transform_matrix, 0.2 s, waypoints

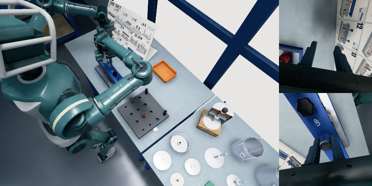R 368 55 1014, 0 1 -100, -93 37 0, 24. L 520 264 968, 0 0 -100, 99 -11 0, 40. Base. Camera 74 -530 1808, 33 34 -88, 73 -68 1
right matrix: -0.374 -0.927 0.002 0.368 -0.927 0.374 0.012 0.055 -0.012 0.003 -1.000 1.014; gripper: 0.024
left matrix: 0.113 0.994 0.003 0.520 0.994 -0.113 0.002 0.264 0.002 0.003 -1.000 0.968; gripper: 0.040
base: 0.000 0.000 0.000

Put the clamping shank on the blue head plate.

right matrix: -0.783 -0.622 0.000 0.366 -0.622 0.783 0.006 0.053 -0.003 0.005 -1.000 1.012; gripper: 0.001
left matrix: 0.121 0.993 0.004 0.520 0.993 -0.121 0.004 0.263 0.004 0.003 -1.000 0.968
